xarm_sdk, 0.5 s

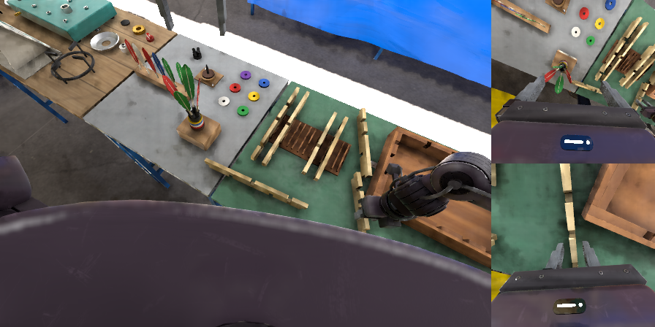R 290 -314 41, 0 0 -100, 9 -100 0, 36. L 564 196 365, 0 0 -100, 0 -100 0, 110. Base. Camera 116 9 655, 42 7 -91, 17 -99 0
right.set_servo_cartesian([290.4, -313.9, 41.4, 179.9, 0.2, 5.2])
right.set_gripper_position(282)
left.set_servo_cartesian([563.8, 195.8, 364.6, -179.9, 0.1, 0.0])
left.set_gripper_position(850)
base.move(0.0, 0.0, 0.0)

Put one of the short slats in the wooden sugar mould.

right.set_servo_cartesian([292.0, -316.6, 20.6, 179.9, 0.0, 5.2])
left.set_servo_cartesian([563.8, 195.7, 364.6, -180.0, 0.1, 0.0])
base.move(0.0, -0.2, 0.0)
